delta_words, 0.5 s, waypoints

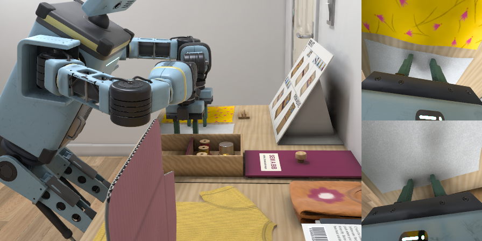R -4 453 1270, 0 100 0, 98 0 -22, 44. L 34 453 1439, 0 100 0, 98 0 -21, 44. Base. Camera 467, -1 29 96, 100 5 0

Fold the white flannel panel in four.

R left 1 down 4 tipaway 0 close 12 L down 2 tipaway 0 close 18 B500500500
